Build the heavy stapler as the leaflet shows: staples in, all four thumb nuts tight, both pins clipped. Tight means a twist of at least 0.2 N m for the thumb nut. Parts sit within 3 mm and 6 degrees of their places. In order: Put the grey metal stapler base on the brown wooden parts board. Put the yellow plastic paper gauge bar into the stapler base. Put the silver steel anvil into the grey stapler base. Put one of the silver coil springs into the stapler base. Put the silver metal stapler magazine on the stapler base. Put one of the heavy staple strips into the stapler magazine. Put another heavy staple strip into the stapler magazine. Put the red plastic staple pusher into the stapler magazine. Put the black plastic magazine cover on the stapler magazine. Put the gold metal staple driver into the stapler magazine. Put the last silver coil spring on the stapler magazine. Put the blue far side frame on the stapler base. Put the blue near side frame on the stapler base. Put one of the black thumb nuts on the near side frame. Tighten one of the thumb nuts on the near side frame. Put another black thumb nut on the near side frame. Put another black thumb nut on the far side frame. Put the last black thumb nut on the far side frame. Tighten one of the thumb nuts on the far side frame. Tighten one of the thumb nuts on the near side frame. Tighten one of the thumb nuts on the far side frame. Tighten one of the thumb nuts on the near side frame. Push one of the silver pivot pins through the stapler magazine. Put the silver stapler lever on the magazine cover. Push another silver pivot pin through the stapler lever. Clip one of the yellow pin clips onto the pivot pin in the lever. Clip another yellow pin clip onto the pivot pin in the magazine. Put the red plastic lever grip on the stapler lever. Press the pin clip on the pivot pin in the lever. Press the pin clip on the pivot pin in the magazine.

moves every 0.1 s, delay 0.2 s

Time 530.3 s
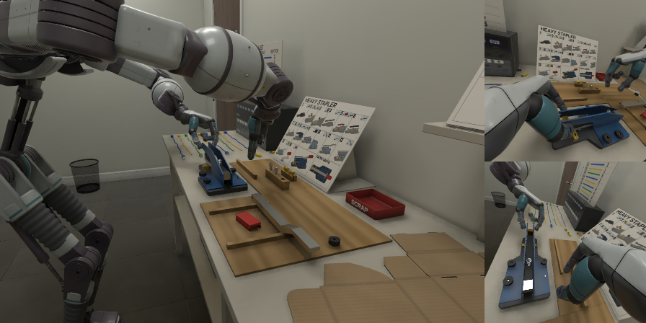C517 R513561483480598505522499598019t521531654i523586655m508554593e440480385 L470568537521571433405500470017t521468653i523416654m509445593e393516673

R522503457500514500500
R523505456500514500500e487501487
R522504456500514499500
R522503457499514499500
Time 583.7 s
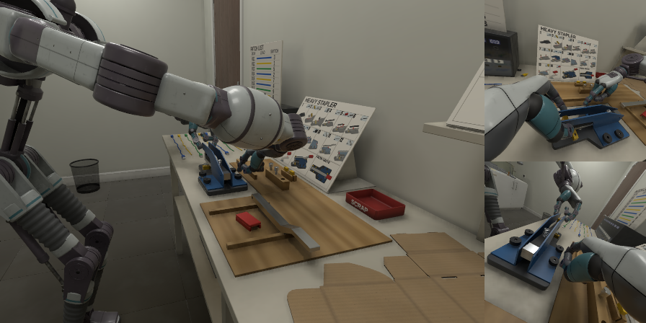C517 R513589495483597516466479592000t544596617i540636650m507550580e451504403 L470568537521571433405500470017t521468653i523416654m509445593e393516673

R496500490
R496500491e497496493
R497500492
R497499493i502499500
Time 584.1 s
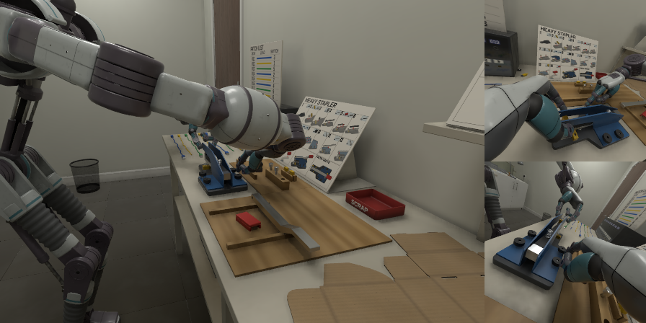C517 R511589493483597516466479592000t544596617i539637650m507550580e449504401 L470568537521571433405500470017t521468653i523416654m509445593e393516673

R495500493
R493500492i504499500
R491501493
R490501495i505501500
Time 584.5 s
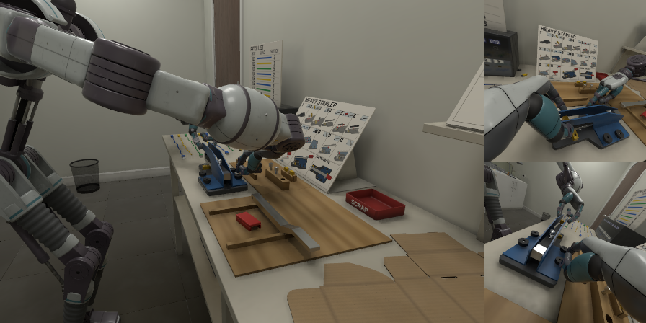C517 R510588490483597516467479592000t544596617i537635650m507550580e448503399 L470568537521571433405500470017t521468653i523416654m509445593e393516673

R491500499i501501500
R491499501i501502499
R492499503i500503499
R492500504
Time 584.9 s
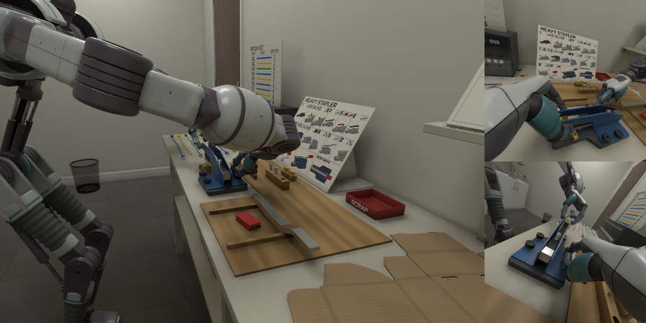C517 R507589488483597516466479592000t544596617i541633651m507550580e446503396 L470568537521571433405500470017t521468653i523416654m509445593e393516673

R494501506i500506498
R495501507i499506497
R497500508i499506497
R497499508e502496502
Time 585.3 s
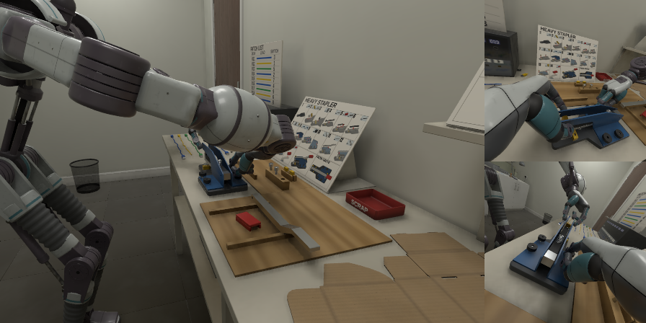C517 R504589490483597516465479591000t544596617i542634651m507550580e445503394 L470568537521571433405500470017t521468653i523416654m509445593e393516673

R498499508i498506498
R499498509i497505498
R500500509i496505498
R502499509i496505498
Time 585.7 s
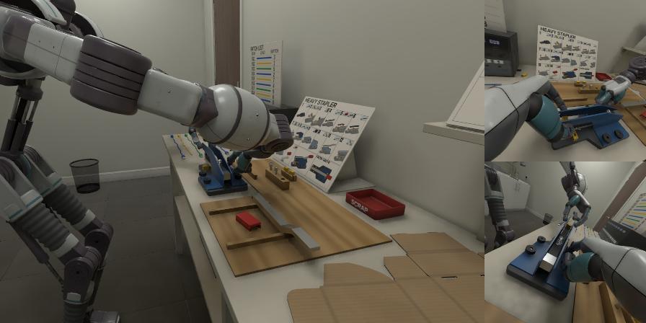C517 R502589492483597516465479591000t544596617i542635650m507550580e445502395 L470568537521571433405500470017t521468653i523416654m509445593e393516673

R504499508i496503499
R505499507i496503500
R506500506i497502500
R506500506i497500501
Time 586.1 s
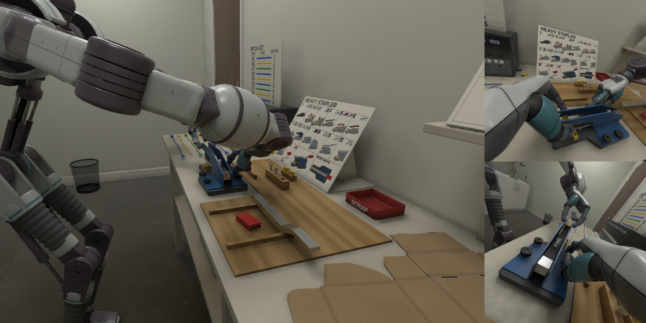C517 R502588495483597516465479591000t544596617i541640648m507550580e446503397 L470568537521571433405500470017t521468653i523416654m509445593e393516673

R507500504
R507500503i500495502
R507500502i502498501
R507501501i503498501
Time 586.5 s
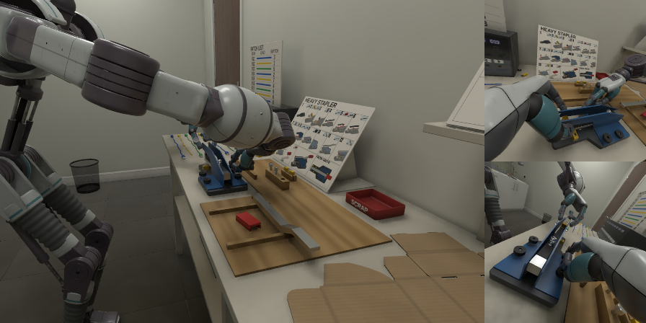C517 R505588497483597516465479591000t544596617i538641648m507550580e448503399 L470568537521571433405500470017t521468653i523416654m509445593e393516673

R507501499i502497501
R507500498
R506500495
R506500494i500495501
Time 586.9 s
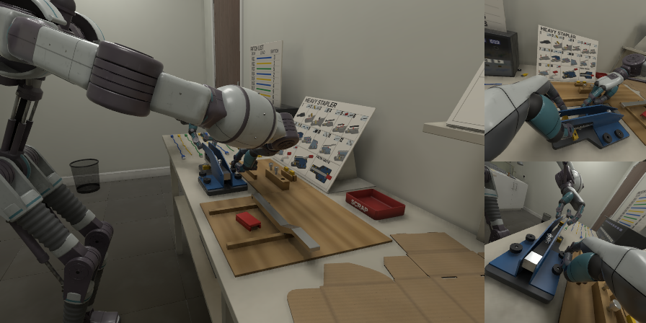C517 R508588498483597516466479591000t544596617i541640648m507550580e449504401 L470568537521571433405500470017t521468653i523416654m509445593e393516673

R504501493i500494502e501497500
R504500493i500492502
R503500492i501492502
R502501492
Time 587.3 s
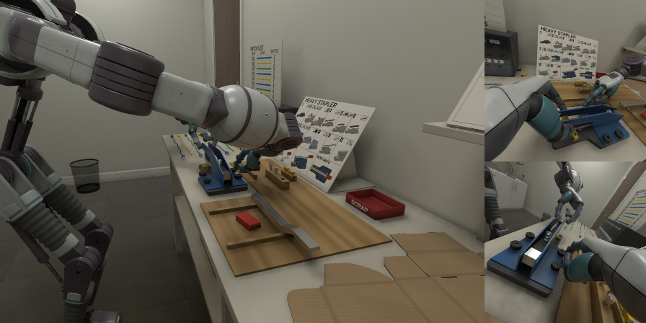C517 R510588496483597516466479592000t544596617i539639648m507550580e450504401 L470568537521571433405500470017t521468653i523416654m509445593e393516673

R501501491i502494502
R500500492i502494502
R498500492
R497500493i501503500
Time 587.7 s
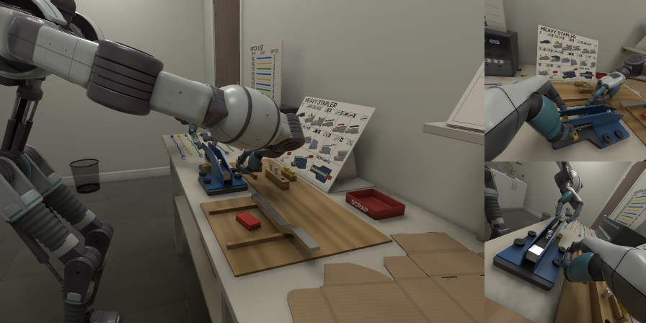C517 R511588492483597516466479592000t544596617i539631650m507550580e449503401 L470568537521571433405500470017t521468653i523416654m509445593e393516673

R497500493i499506499
R496500493i499507498
R494500494
R493500496i500503499
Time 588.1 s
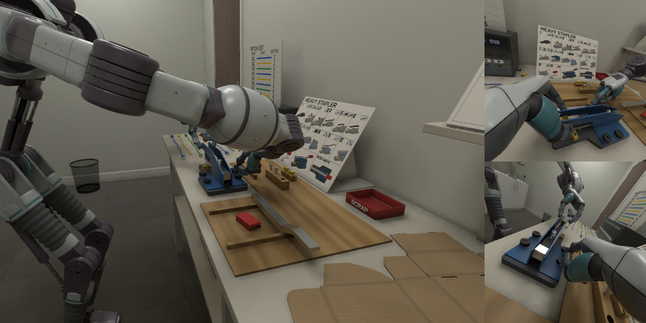C517 R510588490483597516466479592000t544596617i540633651m507550580e448503399 L470568537521571433405500470017t521468653i523416654m509445593e393516673

R495500498
hold
hold
Ri501502499
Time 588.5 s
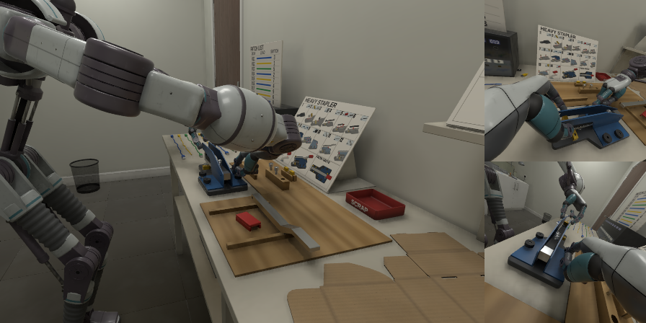C517 R508589488483597516466479592000t544596617i539635650m507550580e446503396 L470568537521571433405500470017t521468653i523416654m509445593e393516673

R499500501
R497500501i501503499
R494501502
R492501503e499496497
R491500504i501505498
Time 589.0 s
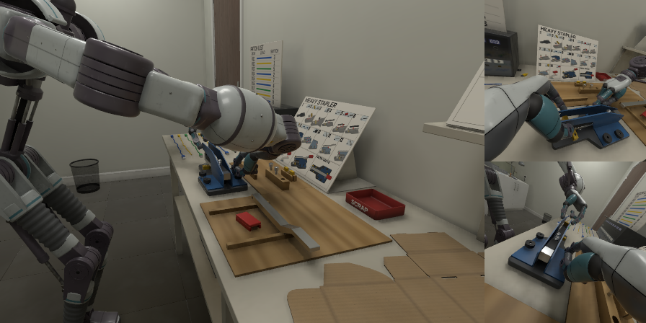C517 R507589488483597516466479592000t544596617i540634650m507550580e446503396 L470568537521571433405500470017t521468653i523416654m509445593e393516673

R493499506i502507497
R494499507
R495499508i500509496
R496499508
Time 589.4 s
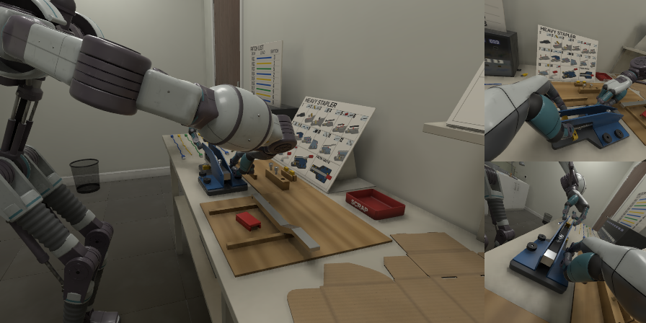C517 R504589489483597516465479591000t544596617i541633651m507550580e445502395 L470568537521571433405500470017t521468653i523416654m509445593e393516673

R497500508i498508497
R498500508
R500500508i497506498
R501500508i496503499
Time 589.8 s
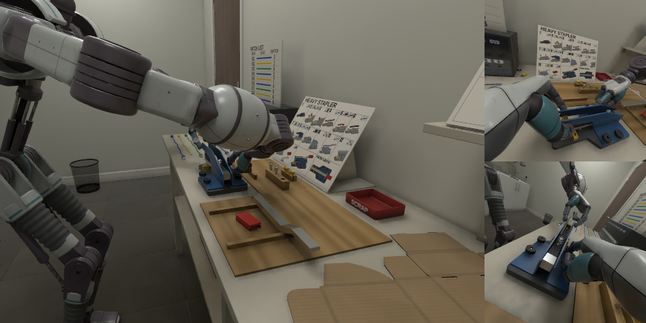C517 R502589492483597516465479591000t544596617i543638649m507550580e445502395 L470568537521571433405500470017t521468653i523416654m509445593e393516673

R502501508i496501500
R503501507i496499500
R504501507i497498501
R506500506i497497501
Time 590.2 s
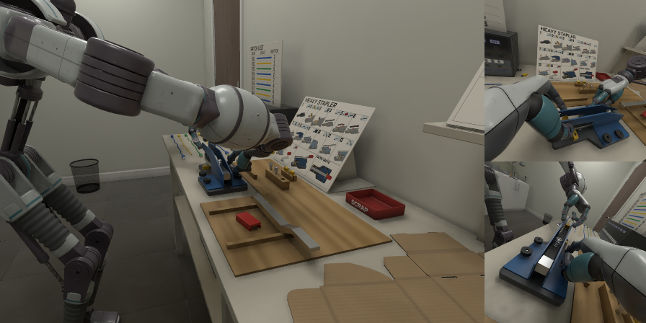C517 R502589495483597516465479591000t544596617i541642647m507550580e446503396 L470568537521571433405500470017t521468653i523416654m509445593e393516673

R507501505
R507500503i499496502
R507500502i500496502
R508500501i500495502
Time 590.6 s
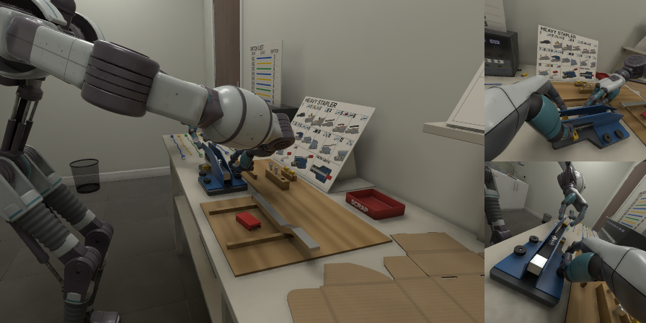C517 R505589498483597516465479591000t544596617i538641648m507550580e448504399 L470568537521571433405500470017t521468653i523416654m509445593e393516673

R508501499i501494502e504497505
R507500498i501494502
R507500496
R505501495i501495502
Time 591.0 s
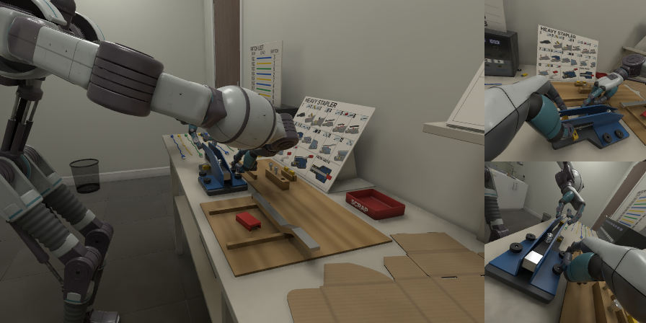C517 R508589498483597516466479591000t544596617i539638649m507550580e449504401 L470568537521571433405500470017t521468653i523416654m509445593e393516673

R504501494
R503500493
R503500492
R502500492
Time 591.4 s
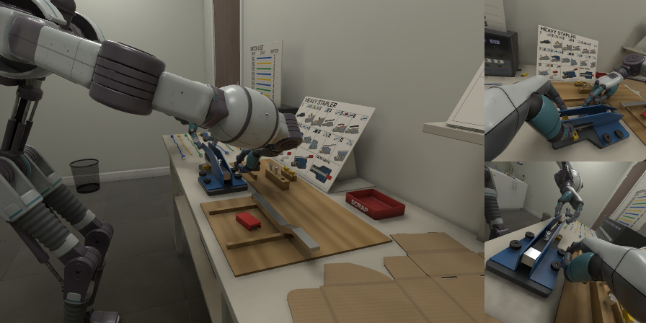C517 R510589496483597516466479592000t544596617i539637649m507550580e450503402 L470568537521571433405500470017t521468653i523416654m509445593e393516673

R501501492
R500500492i502497501
R500500491
R498500492i503498501
